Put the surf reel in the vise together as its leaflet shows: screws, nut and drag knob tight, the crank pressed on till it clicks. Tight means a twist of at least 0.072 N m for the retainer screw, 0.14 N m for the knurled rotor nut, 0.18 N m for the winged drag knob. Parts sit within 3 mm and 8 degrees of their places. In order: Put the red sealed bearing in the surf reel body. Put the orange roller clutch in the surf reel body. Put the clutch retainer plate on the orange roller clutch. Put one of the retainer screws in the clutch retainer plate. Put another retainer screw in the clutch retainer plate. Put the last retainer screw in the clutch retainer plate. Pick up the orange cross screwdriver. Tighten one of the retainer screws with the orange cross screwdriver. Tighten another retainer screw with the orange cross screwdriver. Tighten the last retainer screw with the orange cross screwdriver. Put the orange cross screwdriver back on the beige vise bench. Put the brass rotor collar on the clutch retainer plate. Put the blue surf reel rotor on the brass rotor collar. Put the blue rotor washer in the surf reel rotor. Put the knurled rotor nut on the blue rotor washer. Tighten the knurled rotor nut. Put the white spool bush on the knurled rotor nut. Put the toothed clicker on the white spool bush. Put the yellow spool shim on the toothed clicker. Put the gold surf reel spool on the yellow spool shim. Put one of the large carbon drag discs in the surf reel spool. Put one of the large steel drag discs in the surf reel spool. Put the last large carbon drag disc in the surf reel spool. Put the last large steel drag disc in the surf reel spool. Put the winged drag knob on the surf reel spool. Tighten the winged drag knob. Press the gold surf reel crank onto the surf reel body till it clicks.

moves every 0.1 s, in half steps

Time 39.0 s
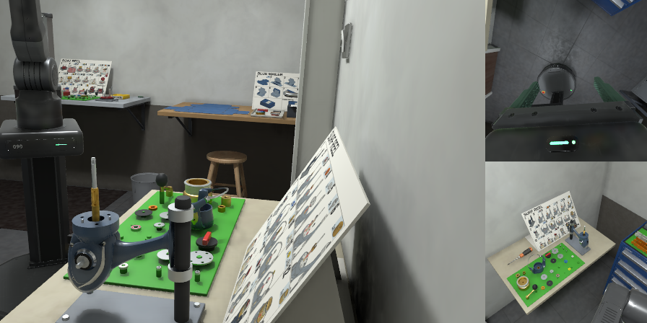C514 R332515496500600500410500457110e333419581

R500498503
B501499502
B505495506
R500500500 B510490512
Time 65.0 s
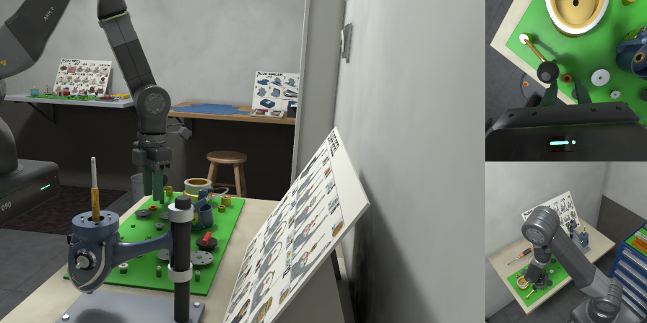C514 R450587489500600500566500425034e424440495

hold
hold
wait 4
R498508496
R498516496
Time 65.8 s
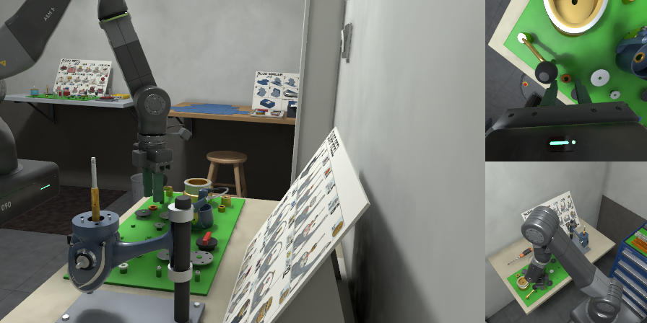C514 R450588488500600500566500425034e424440495

R500520497
R498520499
R498516499
R497512500
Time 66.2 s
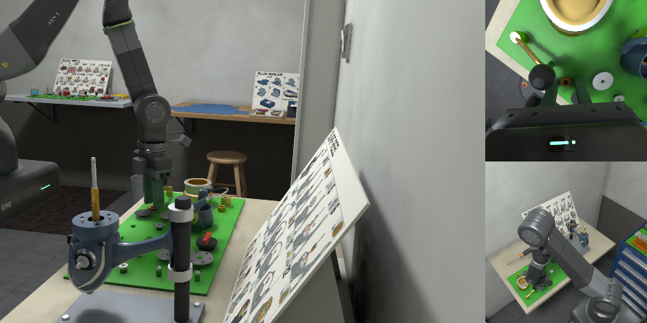C514 R451592488500600500566500425034e428444496

R497508500
R498504499
hold
hold
R498498499498498499482
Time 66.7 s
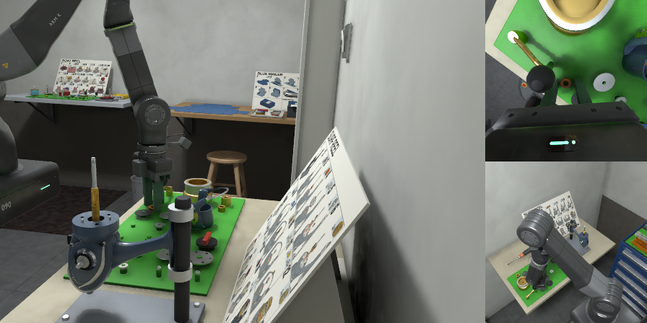C514 R450593488500600500566500425034e429445497

hold
R497498500500500500500
hold
hold
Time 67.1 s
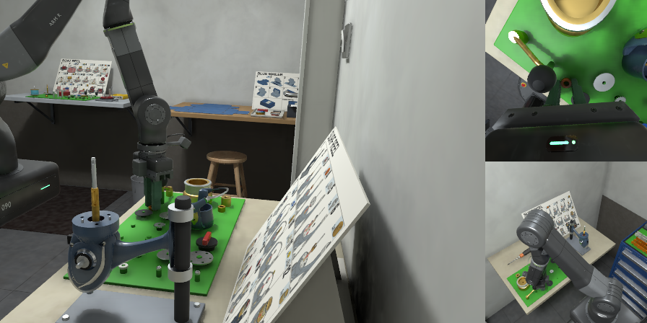C514 R450593488500600500567500426021e429445497

R498500499500500500494
hold
hold
R497478497
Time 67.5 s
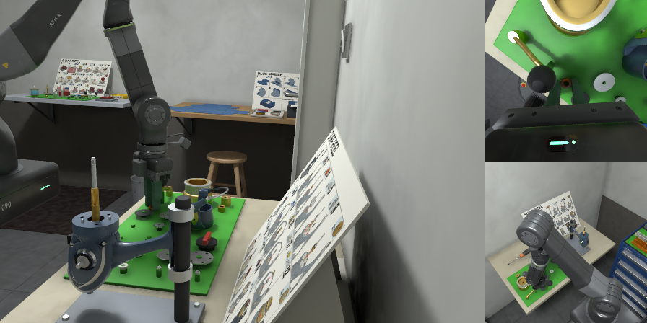C514 R450593488500600500567500426021e429445497

R497456492
R497440466
R499432439
R500424416
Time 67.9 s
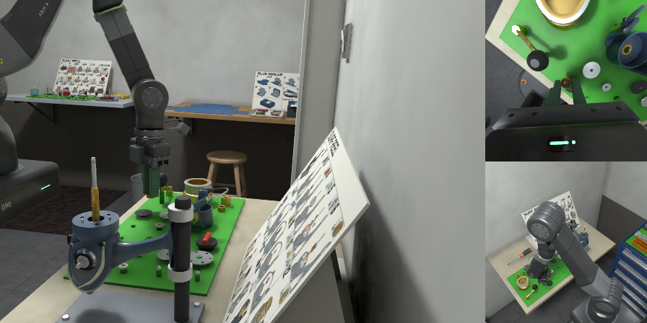C514 R450581481500600500567500426021e420436488

R502418405
R503418398
R505422396
R501428393
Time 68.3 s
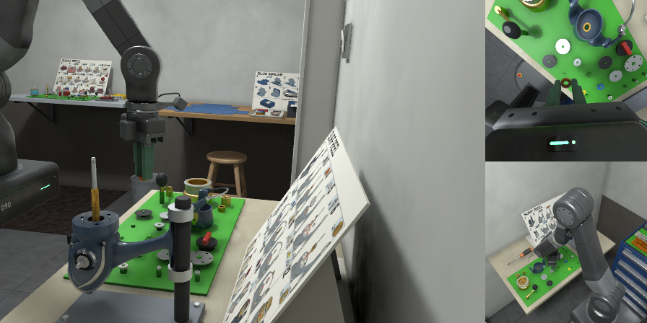C514 R451564460501600501567500426021e406426472

R501432391
R505434389
R509436387
R506440385
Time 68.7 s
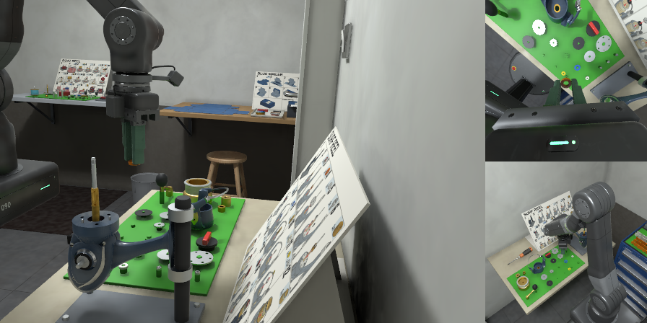C514 R452550436501600501567500426021e397422462

R501442382
R495442383
R494442384
R495442388
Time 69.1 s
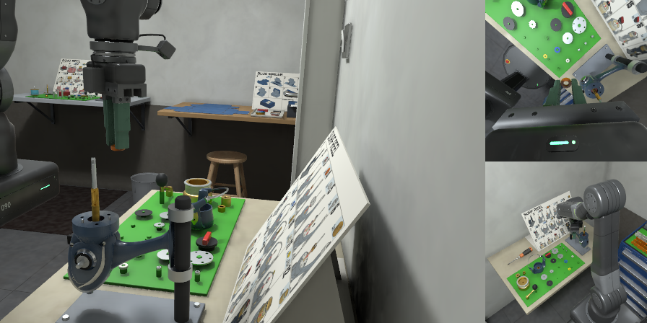C514 R452537411501600500567500426021e393421454

R497446395
R501454406
R503466416
R502500442
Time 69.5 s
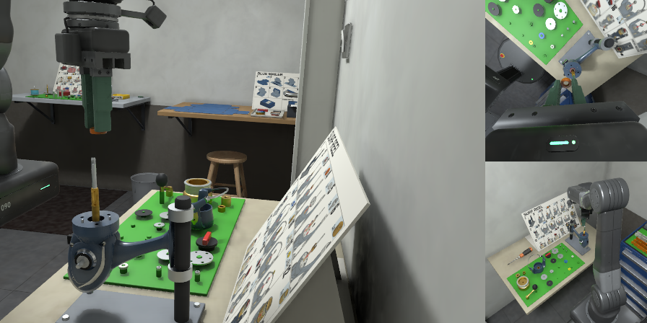C514 R452527390500600500567500426021e394423446

R500532469
R499534489
R498520499
R497510503
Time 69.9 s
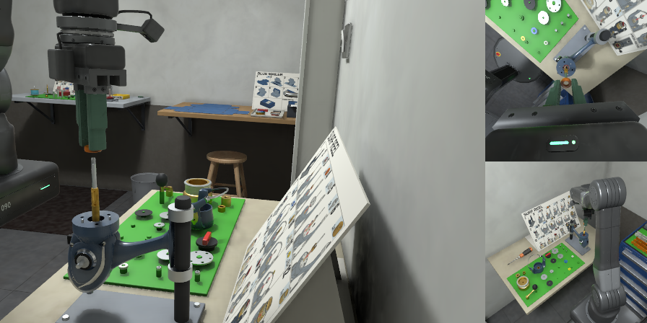C514 R452532385500600500567500426021e398425442

hold
R500500503
hold
hold
